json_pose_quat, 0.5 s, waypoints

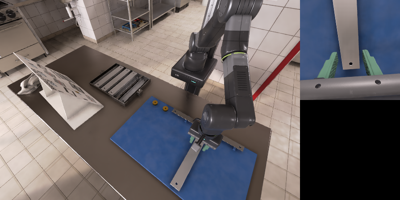R 629 258 928, 0 0 -100, -4 -100 0, 48. Base. Camera 923 223 1510, -51 -37 -78, -57 82 -2
{"arm": {"position": [0.629, 0.258, 0.928], "rotation": [0.001, 1.000, -0.019, 0.000], "gripper": 0.048}, "base": [0.000, 0.000, 0.000]}

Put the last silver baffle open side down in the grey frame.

{"arm": {"position": [0.629, 0.258, 0.902], "rotation": [-0.001, 1.000, -0.019, 0.001]}}
